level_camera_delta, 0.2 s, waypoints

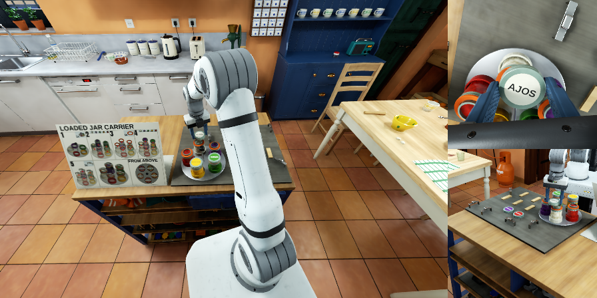R -124 548 610, 0 100 1, 89 0 46, 57. Camera 686, 0 73 68, 100 0 0

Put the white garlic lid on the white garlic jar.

R494510487500500500494
